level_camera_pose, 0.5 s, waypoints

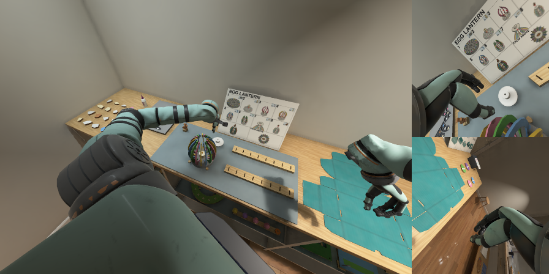R 511 460 115, -13 92 -37, 87 -7 -48, 9, tips 13 28 105, 17 50 105, 4 50 105. L 50 522 535, 1 100 -1, -29 -1 -96, 44, tips 12 -11 104, 18 -68 106, 3 -68 106. Base. Head 44 48. Camera 717, 0 75 67, 100 0 0
R628615279487592463587493452009t500500500i500500500m500500500 L513631384501600499471499404044t500500500i500500500m500500500 B500500500 E500500

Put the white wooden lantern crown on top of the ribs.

L517650392500600499541500409044m501500500
